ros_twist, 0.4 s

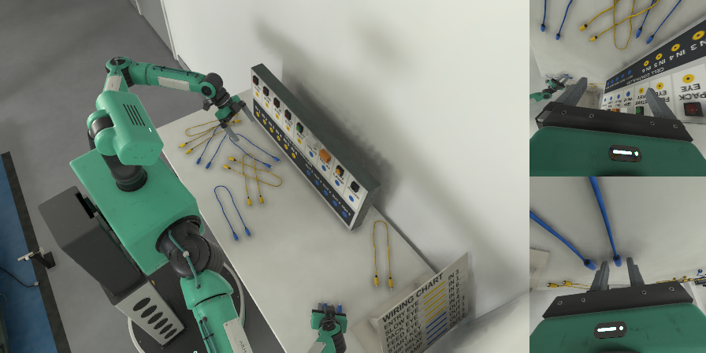R 364 -506 820, 48 44 -76, -68 74 0, 34. L 534 158 1066, 22 -60 -77, 94 34 0, 110. Base. Camera -26 -627 2127, 37 43 -82, 77 -64 0

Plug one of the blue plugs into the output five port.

right_twist: {linear: {x: 0.001, y: 0.000, z: -0.008}, angular: {x: 0.00, y: 0.00, z: 0.00}}
right_gripper: {position: 0.034}
left_twist: {linear: {x: 0.000, y: 0.000, z: 0.000}, angular: {x: 0.00, y: 0.00, z: 0.00}}
left_gripper: {position: 0.110}
cmd_vel: {linear: {x: 0.000, y: 0.000}, angular: {z: 0.000}}
